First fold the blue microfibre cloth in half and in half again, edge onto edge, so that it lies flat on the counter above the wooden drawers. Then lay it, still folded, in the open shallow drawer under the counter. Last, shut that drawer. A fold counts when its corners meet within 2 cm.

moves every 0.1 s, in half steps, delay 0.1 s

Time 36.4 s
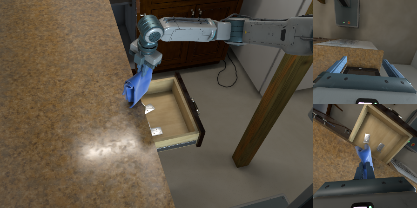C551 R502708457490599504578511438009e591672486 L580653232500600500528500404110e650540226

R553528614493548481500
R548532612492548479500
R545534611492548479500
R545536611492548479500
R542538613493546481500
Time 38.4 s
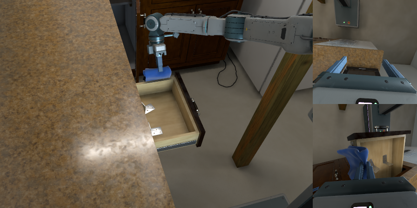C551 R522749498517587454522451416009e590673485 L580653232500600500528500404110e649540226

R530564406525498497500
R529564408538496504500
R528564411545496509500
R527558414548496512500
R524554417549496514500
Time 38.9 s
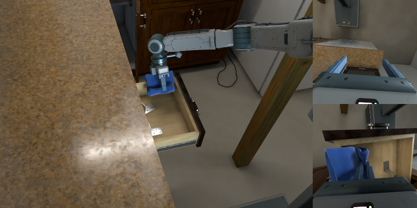C551 R527762480520593468522464410009e601681483 L580653232500600500528500404110e649540226

R523546420550496516500
R522542421548494517500
R521534423545494516500
R520528426540496514500
R520522430535496512500
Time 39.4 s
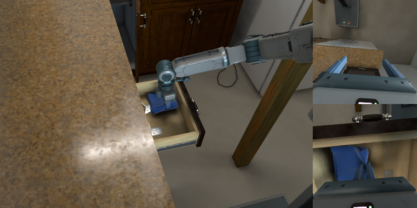C551 R531772465511599499527496404009e612692476 L580653232500600500528500404110e649540226

R520520435529498510500
R517514443524498508500
R515510453519498506500
R509506469513498505500
hold
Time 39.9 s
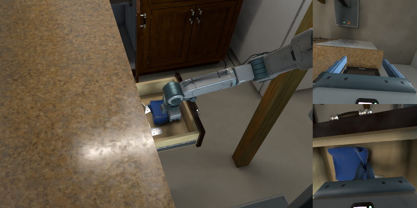C551 R535776453504598518529516406008e619703464 L580653232500600500528500404110e649540226

hold
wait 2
R502498499
hold
hold
R502498499
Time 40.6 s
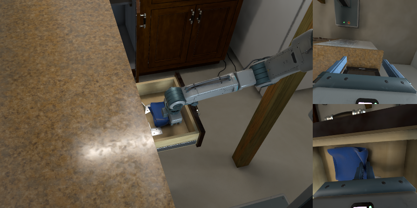C551 R535777451503598521529520406008e620705461 L580653232500600500528500404110e649540226

R501498497
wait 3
R500498500500500500537
hold
hold
R503498501
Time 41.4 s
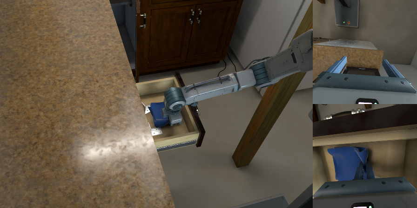C551 R535777450503598521529520406013e620705460 L580653232500600500528500404110e649540226

hold
R503498501
hold
R501488497
R502476495500500500504
R499454494
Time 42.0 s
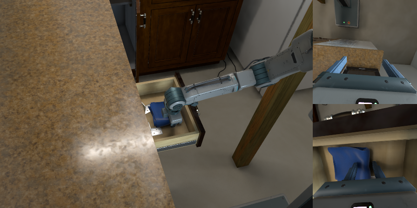C551 R535776450503598521529520406045e620705460 L580653232500600500528500404110e649540226

R498434496497500499500
R495418518495502498500
R494408543489502496500
R491404569484502494500
R490402585480502492500
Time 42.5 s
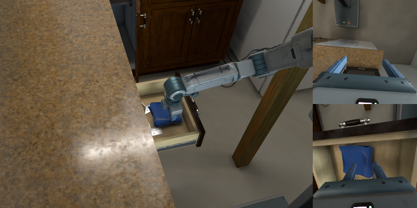C551 R534763453504598519529517406049e618700468 L580653232500600500528500404110e649540226

R490414580480502492500
R492430566484502494500
R498454541
R499472521
hold
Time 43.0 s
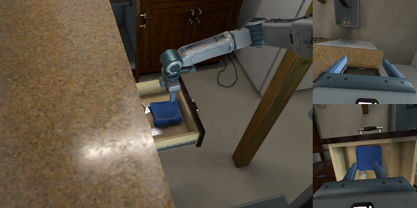C551 R532750466508599508528506404049e613679488 L580653233500600500528500404110e649540226

hold
hold
hold
hold
hold
R530498499497500493483
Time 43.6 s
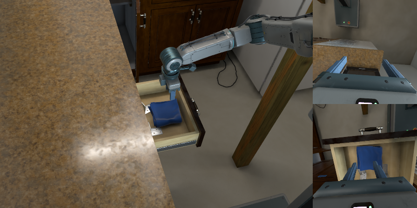C551 R532749466508599508528505404049e612676490 L580653232500600500528500404110e649540226

R563498496492502488460
R603498497488502479460
R631500499484504477460
R646506507484504481500
R647514515487504486471
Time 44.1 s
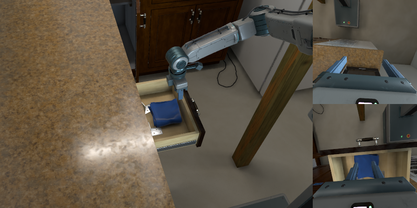C551 R544749466516599503527498404029e616668496 L580653232500600500528500404110e649540226

R633528522488502494500
R612544521491502500500
R577570516494500505500
R542592509495500509500
R516602501495500513500
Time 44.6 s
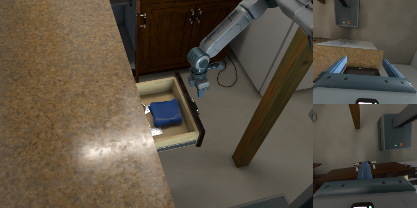C551 R568756470520598496526491404000e618645506 L580653232500600500528500404110e649540226

R498596496495500513500
R478570491497500512500
R457544485498500514500
R431520478498500519500
R409508473497500526500
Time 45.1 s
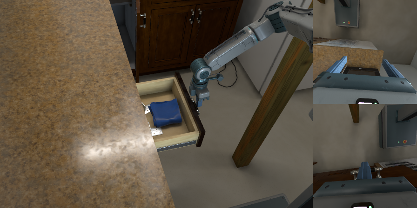C551 R567772470513599493526490404000e631667497 L580653233500600500528500404110e649540226

R394504469497500530500
R384502467495500536500
R377500466495502540500
R374500465494502543500
R372498464495502545500
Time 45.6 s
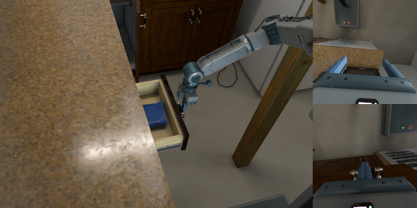C551 R548774464493599490528492404000e629678491 L580653232500600500528500404110e649540226

R369498464495502545500
R369498464496502546500
R371496463495502545500
R379496465496502542500
R391494468496502538500
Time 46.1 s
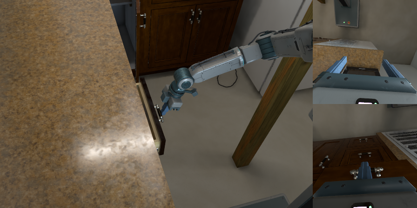C551 R523774457465593487528497404000e625689481 L580653232500600500528500404110e649540226

R412494474
R432494480499502516500
R453494485499500507500
R466494490
R483496493
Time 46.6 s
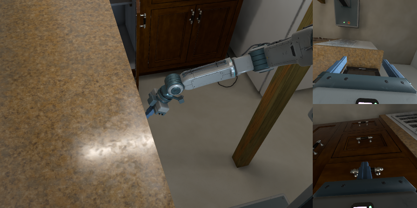C551 R506774452450585486528500404000e618697472 L580653232500600500528500404110e649540226

R492498497
hold
hold
hold
hold
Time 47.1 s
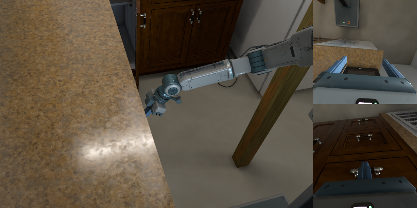C551 R504774451450585485528500404000e616698470 L580653232500600500528500404110e649540226

R510496502
R525492506500500500527
R551484513501500497500
R577474521502500495540
R595462525502500490540
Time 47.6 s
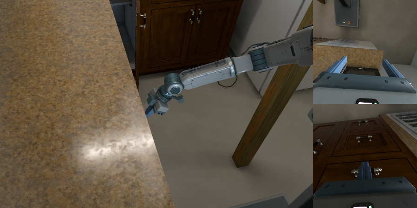C551 R507773452450586486528500404010e618696473 L579653232500600500528500404110e649540226

R600454527503500488540
R586458522505500487540
R566466517503500488540
R540478509503500492530
hold
